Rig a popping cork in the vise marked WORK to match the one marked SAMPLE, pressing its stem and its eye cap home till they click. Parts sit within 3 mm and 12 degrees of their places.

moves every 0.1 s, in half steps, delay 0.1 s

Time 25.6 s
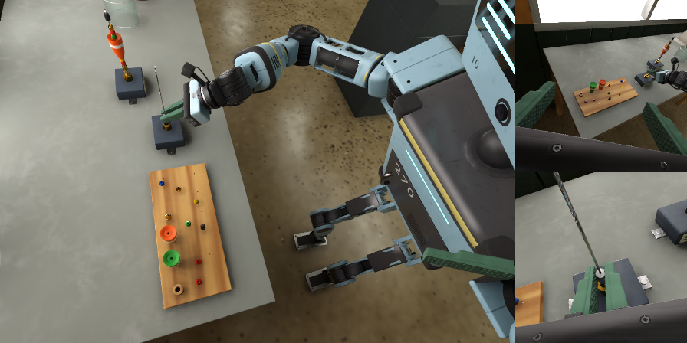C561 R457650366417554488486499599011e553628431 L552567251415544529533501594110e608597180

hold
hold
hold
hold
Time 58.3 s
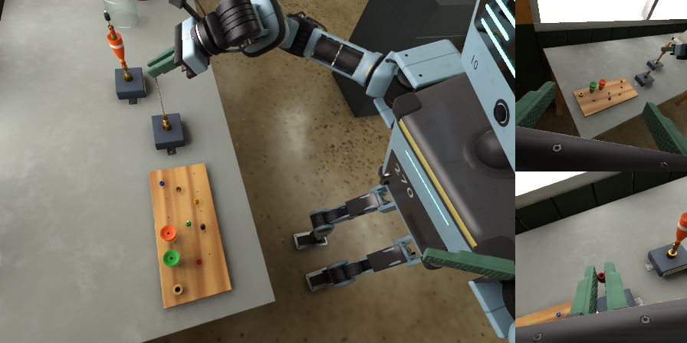C561 R457609366418556488486500599011e544616425 L552567250415544529533501594110e608597180

R498566500
R498578500e518522518
R500584498
R500584498
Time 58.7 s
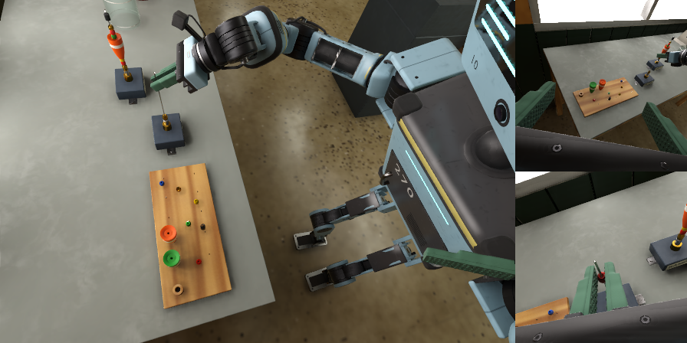C561 R457624366418556488486500599011e548622428 L552567251415544529533501594110e608597180

R500582500
R500574500
R500556500
R500536500
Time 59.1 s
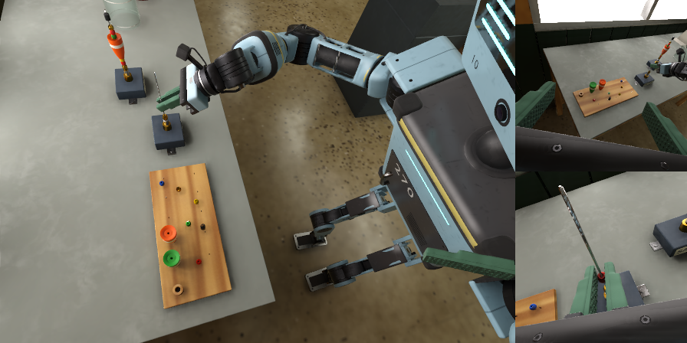C561 R457641366418556488486500599011e551628429 L552567251415544529533501594110e608597180

R500516500
hold
hold
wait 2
R500500500500500500517
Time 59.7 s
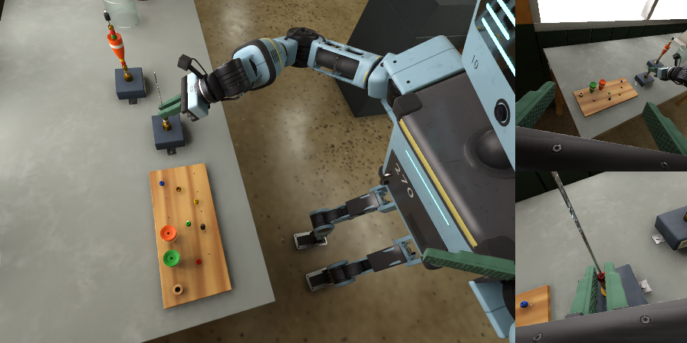C561 R457644366418556488486500599011e551628429 L552567250415544529533501594110e608597180

hold
hold
hold
R510500502
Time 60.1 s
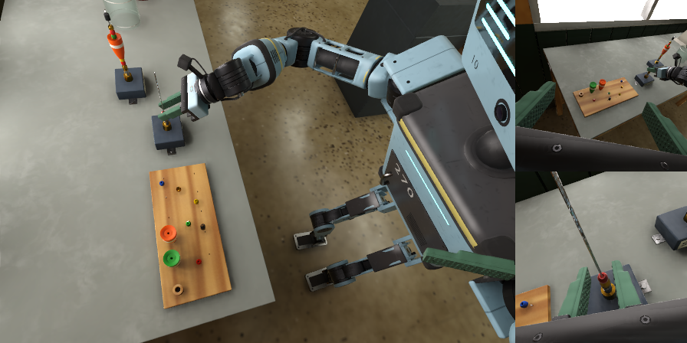C561 R457644366418556488486500599028e551628429 L552567250415544529533501594110e608597180

R530498505
R550500497500498500500
R566506477500496500500
R565514451502492498503
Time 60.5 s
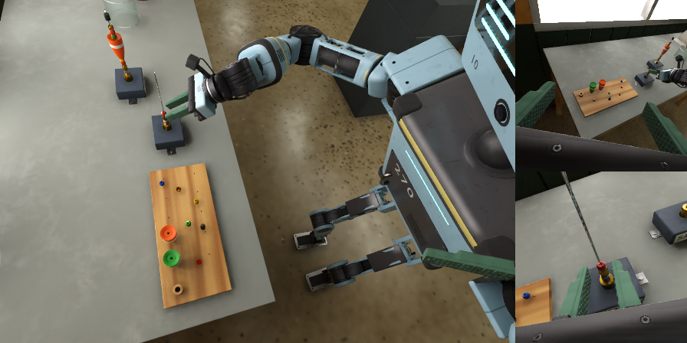C561 R463644366418556488485500599028e554628433 L552567251415544529533501594110e608597180

R552520423502488498500e484514476
R546524403500488496494e471522461
R544522399500488498500e467528449
R544524399502486498495e469530445
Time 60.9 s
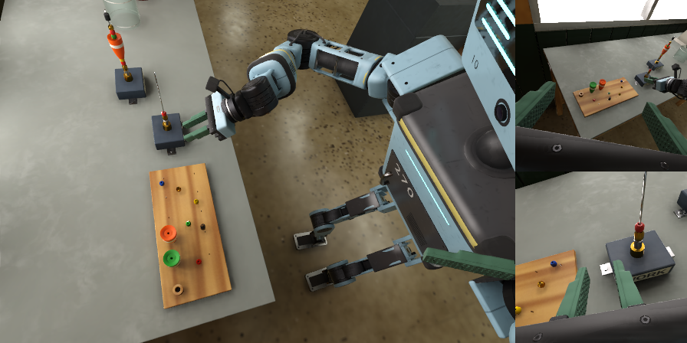C561 R476648348420558481477500597024e550633426 L552567250415544529533501595110e608597180

R546526399502486498500e471530441
R544524403500488496500
R542524405500488496500
R536522419500488498500
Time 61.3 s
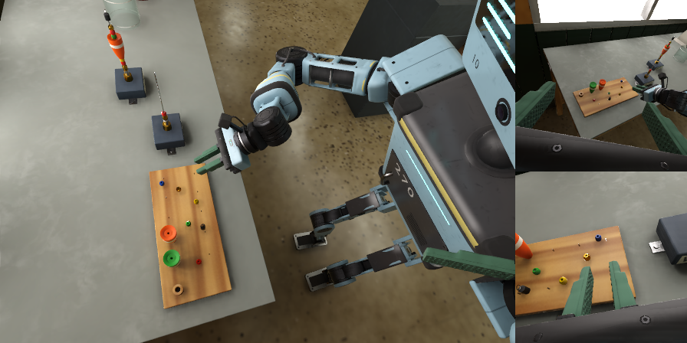C561 R486653327424559474468500595022e544639412 L552567250415544529533501595110e608596180

R527516441500492500500
R517510466500496500503
hold
R500500498500498500495
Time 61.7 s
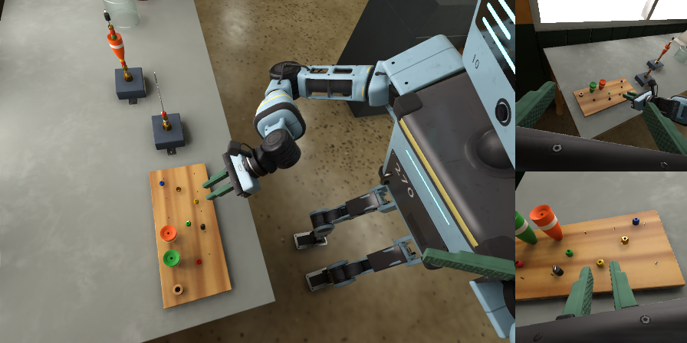C561 R491656316425560470463500593025e543642406 L552567250415544529533501595110e608597180

hold
R500500500
hold
hold
R486510496
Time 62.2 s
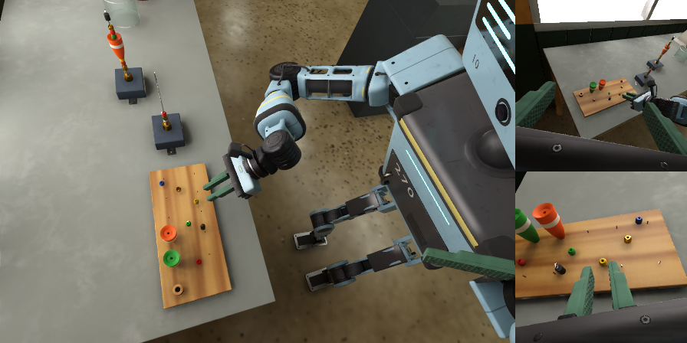C561 R491657315426560470462500593020e543643406 L552567250415544529533501594110e608597180

R474522493
R470526489
R472524489e494502488
R478520490
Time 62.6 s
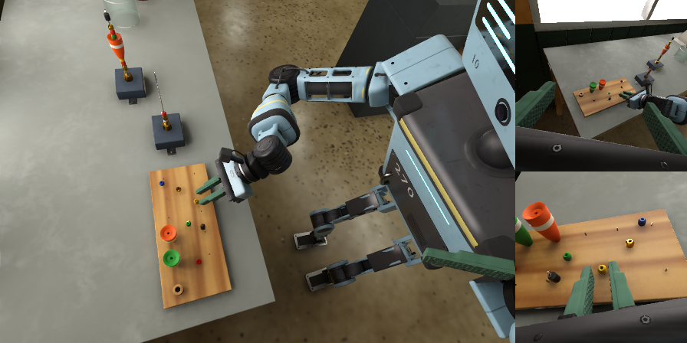C561 R485662313426560470462499593020e542644404 L552567250415544529533501595110e608597180

R484512494
R490506498
R496506498
hold
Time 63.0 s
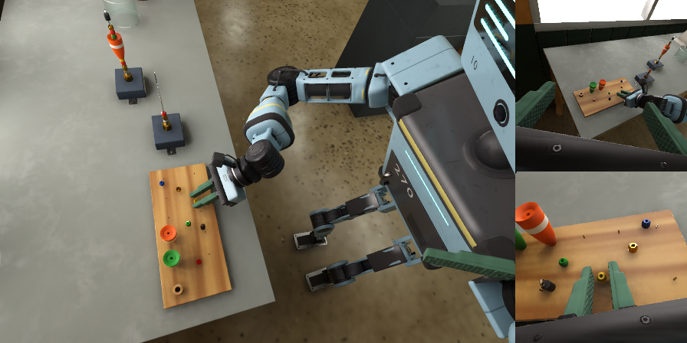C561 R483663313426560470462500593020e542644403 L552567250415544529533501595110e608597180

R500500500
R498500500500500498480
R500500500
R500500500
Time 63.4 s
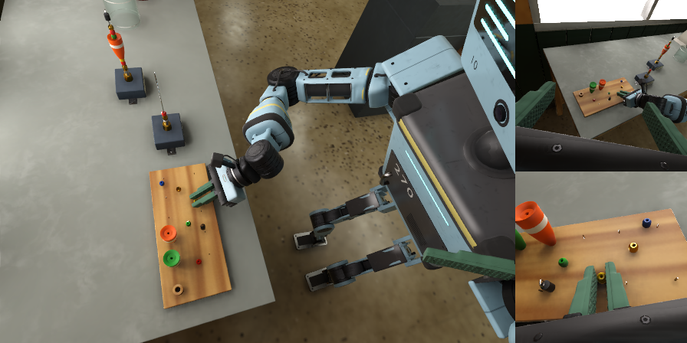C561 R483664312426560470462500593011e542644403 L552567251415544529533501594110e608597180

hold
R500496500
R500482500
R498466504
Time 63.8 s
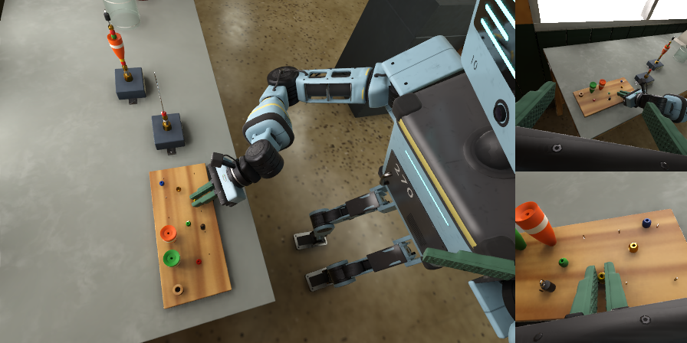C561 R483663312426560470462500593010e542644403 L552567251415544529533501594110e608597180

R494450518500504500500
R489438536500506500500
R483434556500506500500
R477432570500508500500
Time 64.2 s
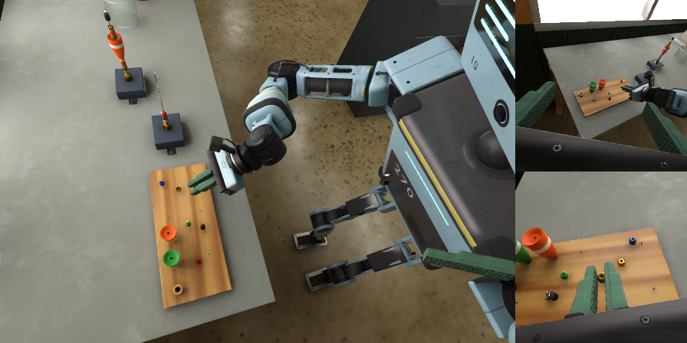C561 R481651318425560472465500594010e540640405 L552567250415544529533501594110e608597180

R476432577500510500500e505454546
R476432575500510500500
R478434574500508500500
R478436574500508500500
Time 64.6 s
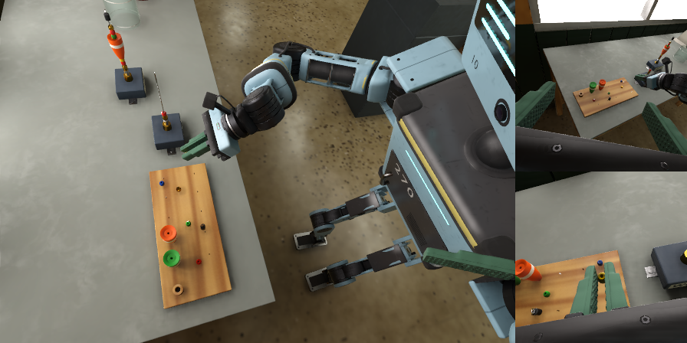C561 R475635336423560477472500596010e542629417 L552567250415544529533501594110e608597180

R478434574500510500500
R476432575500510500500
R476432575500510500500
R478432574500510500500
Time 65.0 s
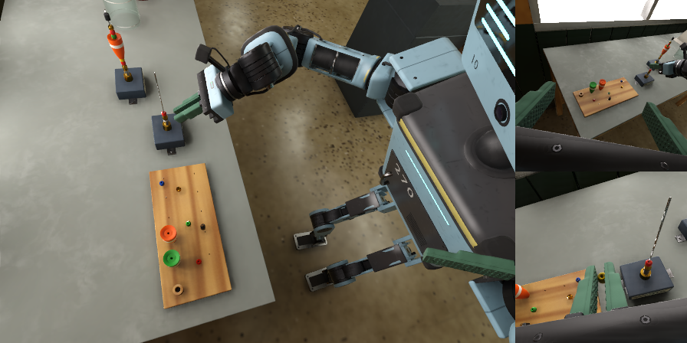C561 R470620352422560483479500598010e545621424 L552567250415544529533501594110e608597180

R477436570502510500500
R479440564500508500500
R485454550500506500500
R491470534500504502500e508480514
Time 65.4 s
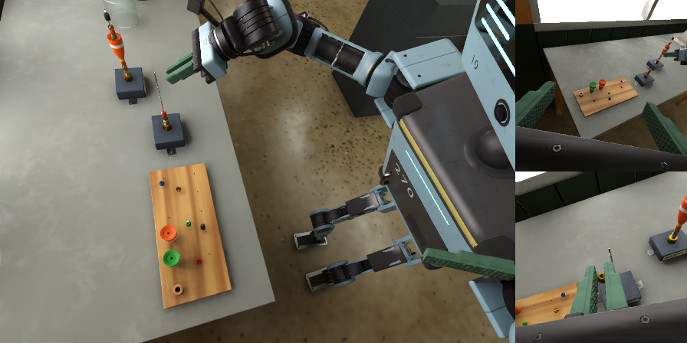C561 R466609365421560487484500599010e546617427 L552567250415544529533501594110e608597180

R494486516e502488504
Re500496500
hold
R500500500
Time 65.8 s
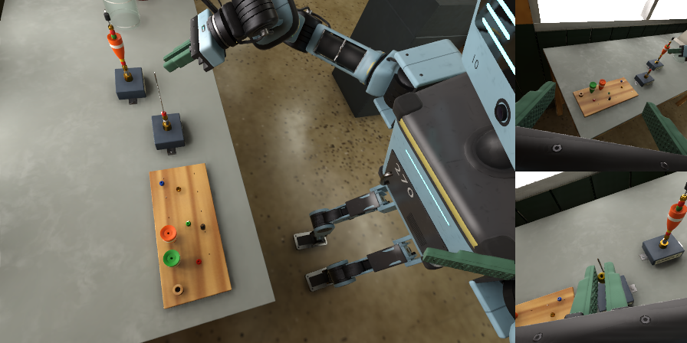C561 R465606368421560488485500599010e547614428 L552567250415544529533501594110e608597180

R498500500
R488500496
R474500493
R468500491
R468502491
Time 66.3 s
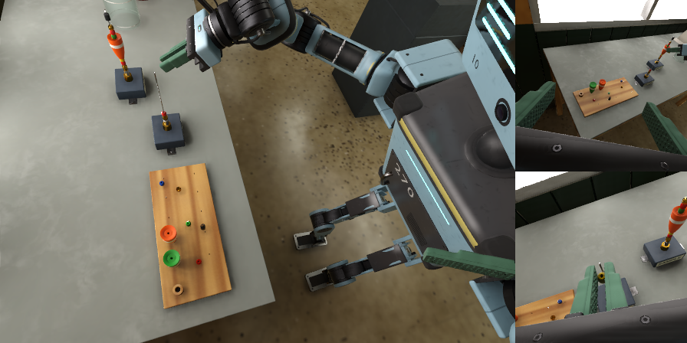C561 R463606367421560488485500599010e545614426 L552567251415544529533501594110e608597180

R474504495
R484504496
R492506498
R496508500
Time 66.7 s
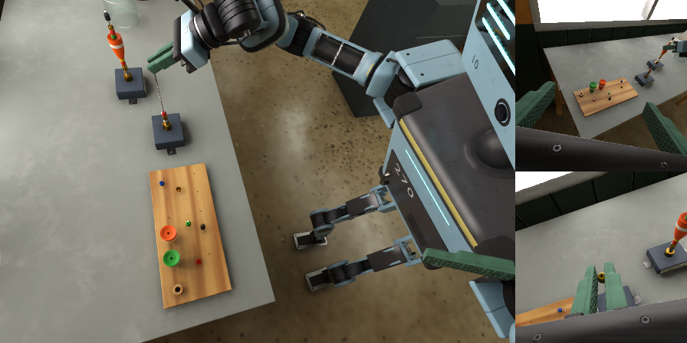C561 R457607366421560488485500599010e543615423 L552567250415544529533501595110e608597180

R500510500
R500512500
R500510500
hold
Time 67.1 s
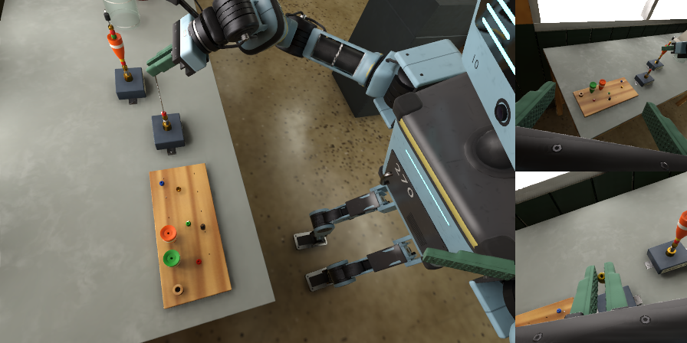C561 R457609366421560488485500599010e543616423 L552567251415544529533501594110e608597180

hold
hold
R500518500
R500538500
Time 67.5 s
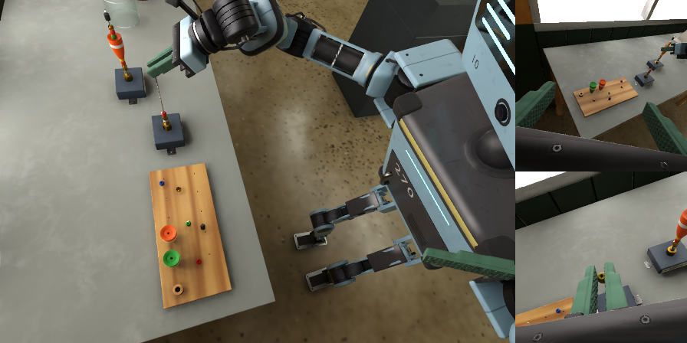C561 R457610366420559488485500599010e543616423 L552567250415544529533501594110e608597180

R502560502
R502572500
R502580500
R502580500
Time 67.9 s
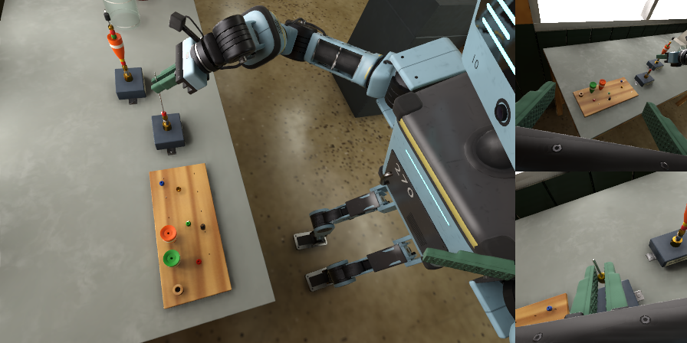C561 R457623366420559488485500599010e546621426 L552567250415544529533501594110e608597180

R500574500
R500566500
R502548500e508510506
R502532500
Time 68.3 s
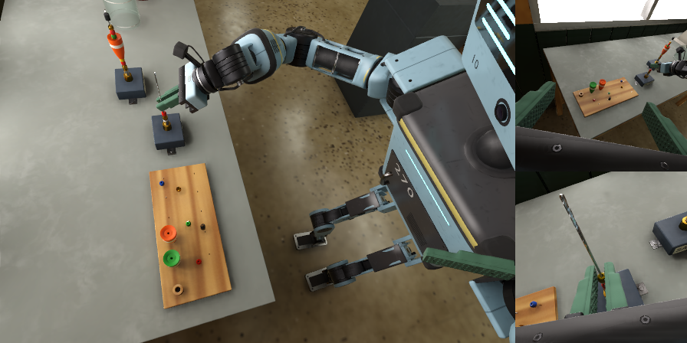C561 R457638366421560488485500599010e549627428 L552567251415544529533501594110e608597180

R500514500
hold
R502500500
hold
R500500500500500498520
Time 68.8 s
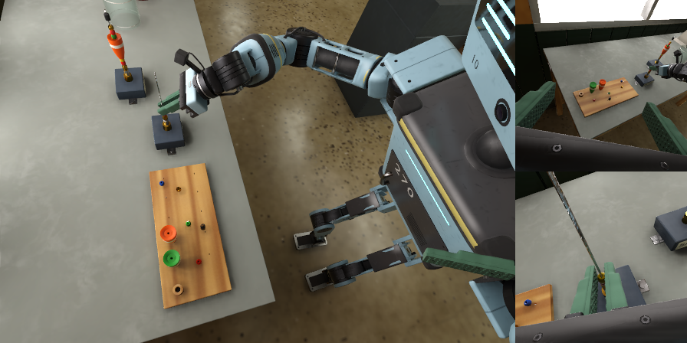C561 R457641366420559488485500599010e550628428 L552567250415544529533501594110e608597180

hold
hold
hold
R504498502
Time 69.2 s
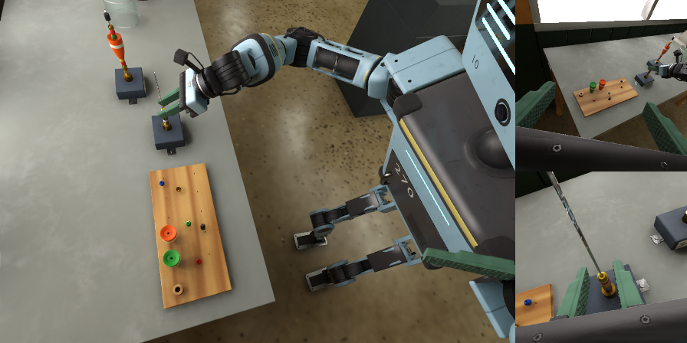C561 R457642366421560488485500599030e550628428 L552567250415544529533501594110e608597180

R518498504
R536498501
R552500487500498502500
R555502467500494502505
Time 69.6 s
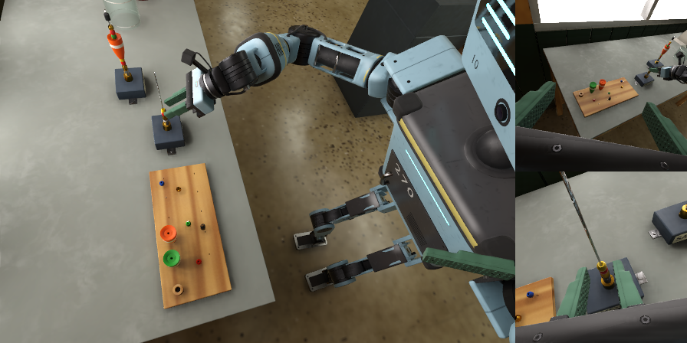C561 R462641366421560488485500599030e552627430 L552567251415544529533501594110e608597180

R541504435500490500500
R522506408500486500500
R514508394500486502500e461518445
R514510394500486502500
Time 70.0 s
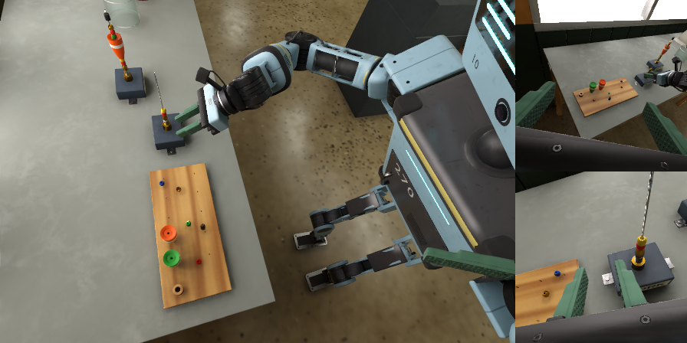C561 R470642347421559481476500597035e548631424 L552567250415544529533501595110e608597180

R516508398498484502500
R516508398498484500505
R516508398500484502500
R516510398500484502503
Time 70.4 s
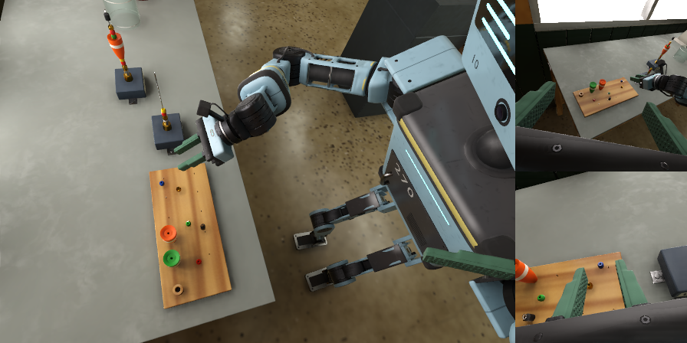C561 R474644328423558472466500594040e543634414 L552567251415544529533501595110e608597180

R516510398498484502500e477510434
R516508398498484502500e479506432
R518510402500486502500e483508432
R516508410500486502500
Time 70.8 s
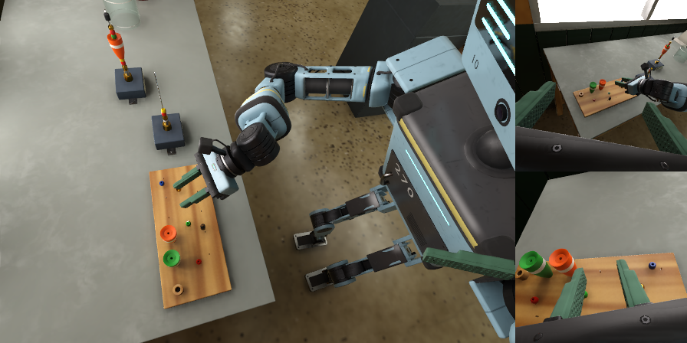C561 R477646306426557463455500589040e537637399 L552567251415544529533501595110e608596180

R513506430500490500505
R509502454498494500500
R504500478498496500500
hold
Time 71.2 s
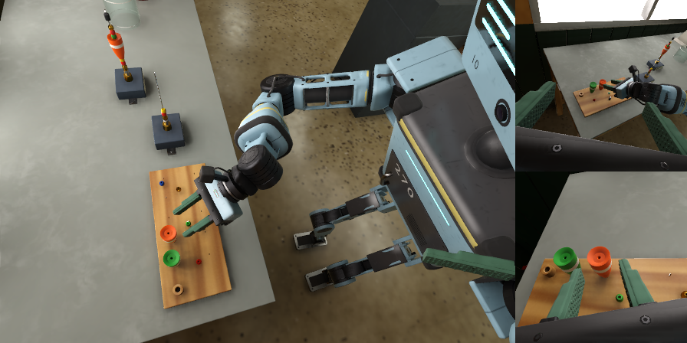C561 R480647292429556458449500586045e535638387 L552567250415544529533501595110e608597180

hold
hold
R500500500500500500503
hold
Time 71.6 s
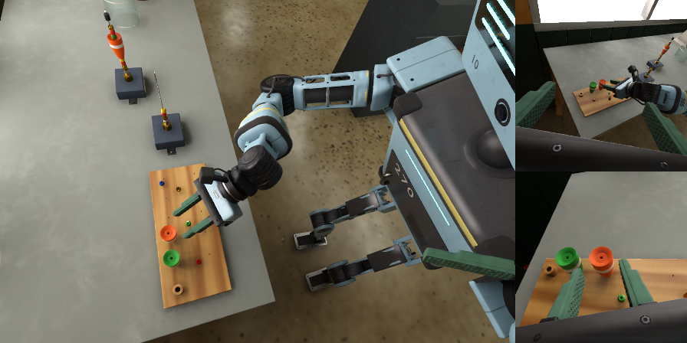C561 R480647292429556458449500586048e535638387 L552567250415544529533501594110e608597180

R500500500500500500494
hold
hold
R488512494
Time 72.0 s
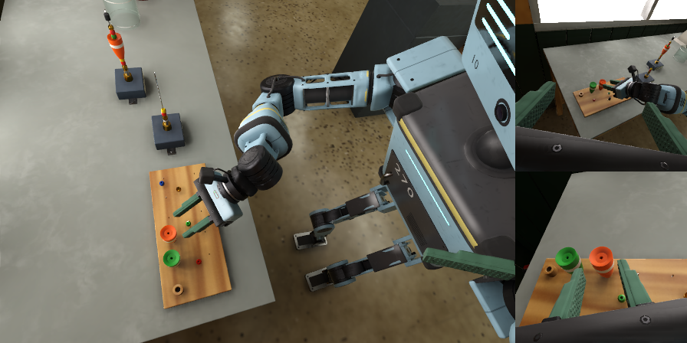C561 R480647292429556458449500586042e535638387 L552567250415544529533501594110e608597180

R474522487
R468528483
R470526483
R476522486
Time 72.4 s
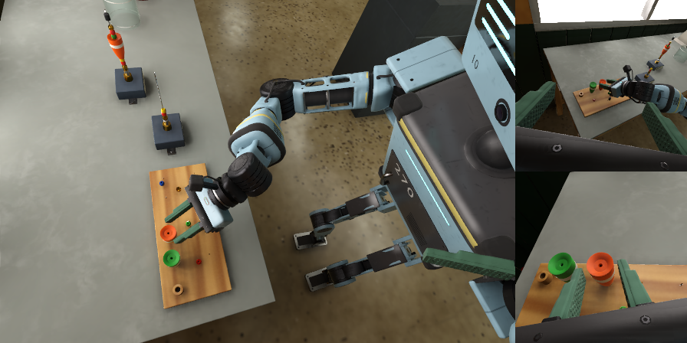C561 R474652289429557458449500586042e535639384 L552567250415544529533501595110e608597180

R484516490
R492510496
R496504498
hold
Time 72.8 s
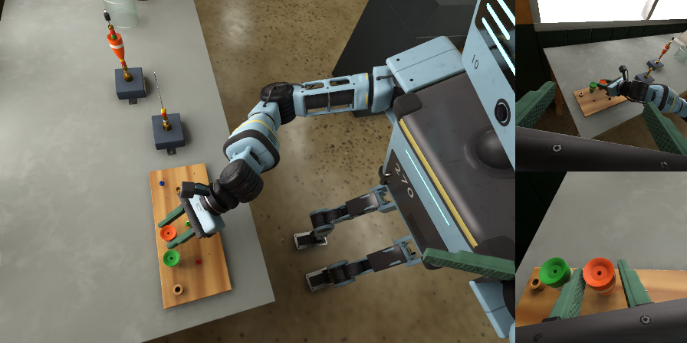C561 R471655287429557458449500586042e535640381 L552567250415544529533501594110e608597180

hold
R500500500500500502460
R500500500500500502460
R500502500500500500461
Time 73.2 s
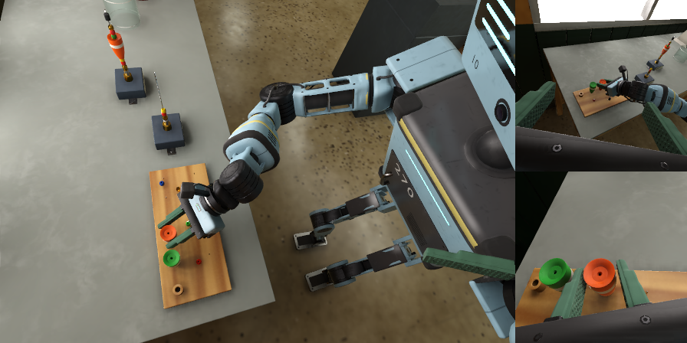C561 R471655287429556458449500586033e535640381 L552567250415544529533501594110e608597180

hold
R500498500
R500482500
R500464500
R500452500
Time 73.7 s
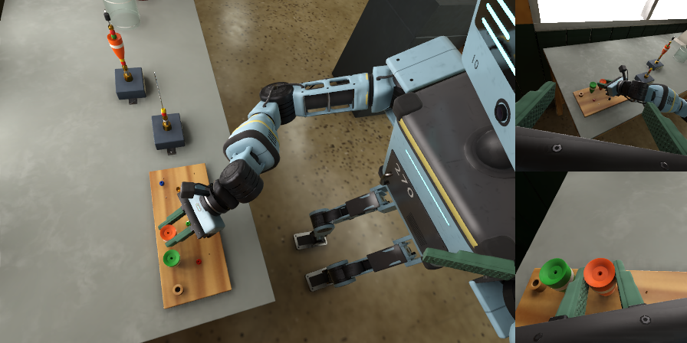C561 R471653287429556458449500586032e535640381 L552567250415544529533501594110e608597180

R500448506
R499442532500506500500e490470522
R495442564500510500500e493468544
R494440584500512500500
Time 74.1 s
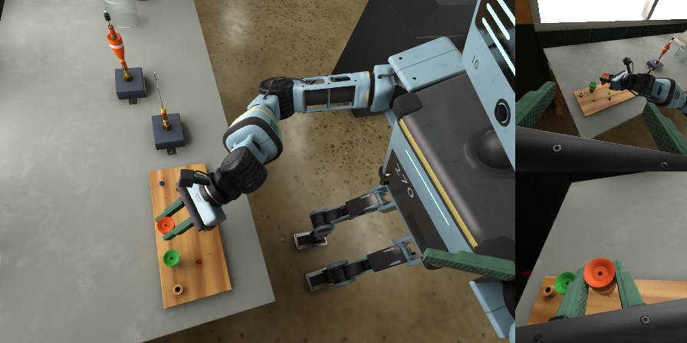C561 R471640292427556460452500588032e533632386 L552567250415544529533501594110e608597180

R492440592500514500500
R492442594500514498500
R494440594502514498500
R494440596502516500500
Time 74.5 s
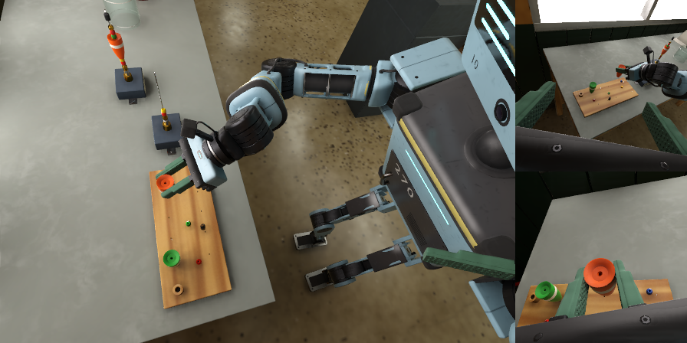C561 R469628312424556467460500592032e534627398 L552567250415544529533501594110e608597180

R494442596500516500500
R492442596500514500500
R492442596500514500500
R494442596500514500500e517466550
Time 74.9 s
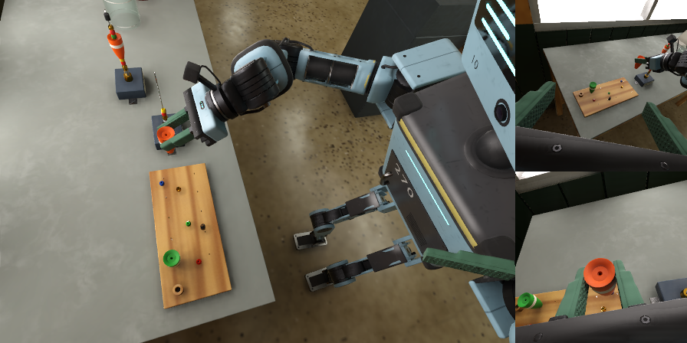C561 R468616330421556475470500595032e536622407 L552567250415544529533501594110e608597180

R494442596500514500500e519464550
R492444594500514500500
R492448586500514500500
R493458566500510500500
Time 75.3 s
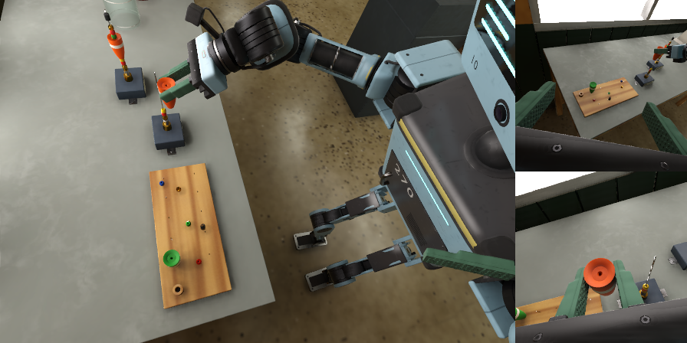C561 R466604351419556483480500598032e540615418 L552567250415544529533501594110e608597180

R497472544500508500500
R498486524
hold
hold
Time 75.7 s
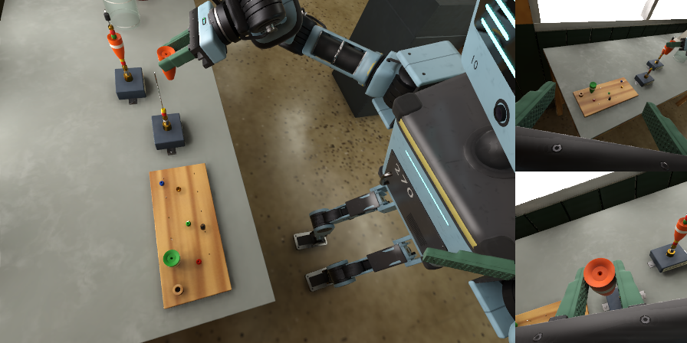C561 R466597362418556488486500599032e542612422 L552567250415544529533501594110e608597180

hold
hold
R486500504
R472500511
R464500515
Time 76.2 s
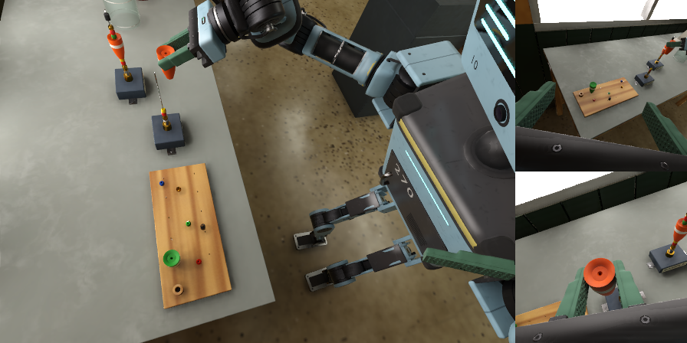C561 R463597362418556488485500599032e542612421 L552567250415544529533501594110e608597180

R466502517
R474504513
R482506508
R490506504
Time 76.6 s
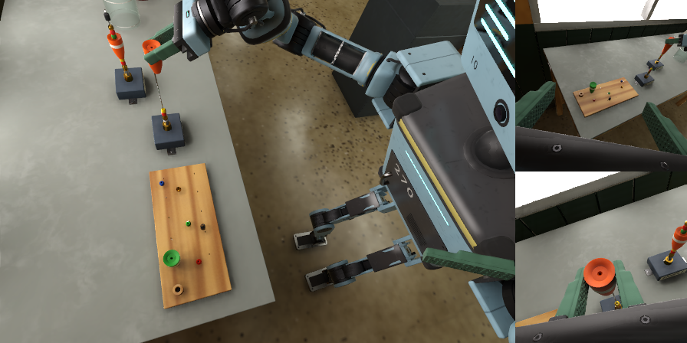C561 R457598365418556488485500599032e541612421 L552567251415544529533501594110e608597180

R496508502
R500510502
R500512500
hold
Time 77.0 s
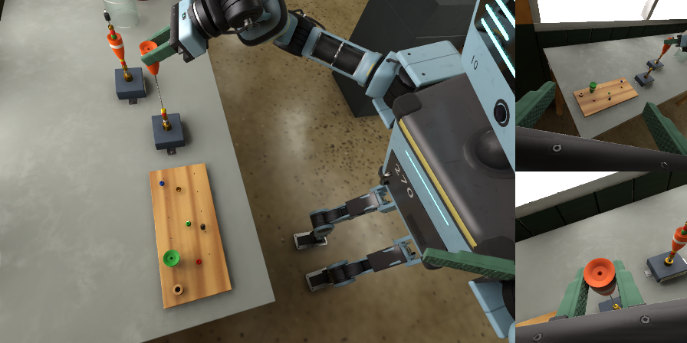C561 R456600366418556488486500599032e542613421 L552567250415544529533501594110e608597180

hold
hold
R500524500
R500550500
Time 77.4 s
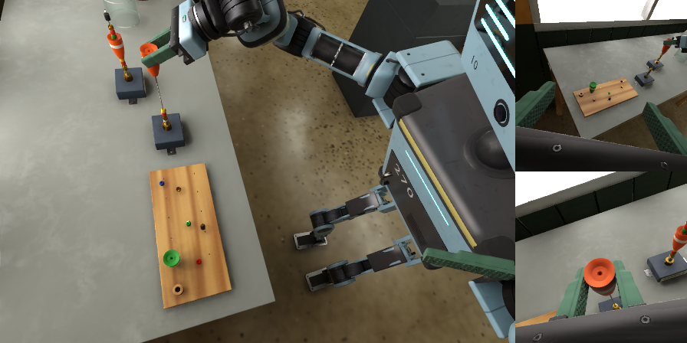C561 R456600366418556488485500599032e542614422 L552567250415544529533501594110e608597180

R500574500
R500584500
R502588500
R502582500
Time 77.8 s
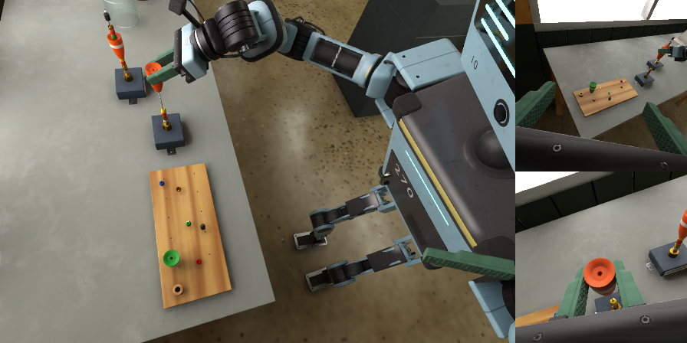C561 R456615366418556488486500599032e545620425 L552567251415544529533501594110e608597180

R500564500e514516512
R500542500
R500518500
hold
